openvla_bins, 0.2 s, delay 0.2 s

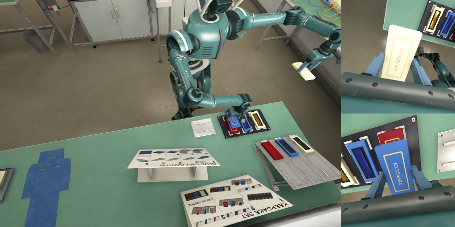R 412 30 1014, 5 48 87, -98 20 -5, 60. L 783 -257 896, -6 51 86, -97 15 -16, 60. Base. Camera 990, 1 -47 -88

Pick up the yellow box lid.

159 133 135 128 128 128 114 128 128 128 128 128 128 114 128 128 128
